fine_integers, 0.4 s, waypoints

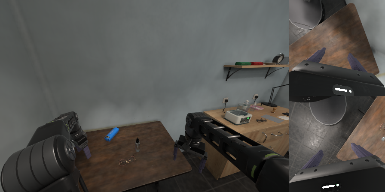R 461 38 237, 0 0 -100, 0 100 0, 110. L 233 604 190, 7 -1 -100, -3 100 -1, 88. Camera 51 50 740, 80 48 -35, 52 -86 0
46071,3753,23697,14,-31409,24,11000,23331,60366,19004,-441,30668,-177,8801

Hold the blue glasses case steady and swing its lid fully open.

46096,3720,23666,11,-31408,16,11000,35415,66700,16071,-1353,28434,-500,8800
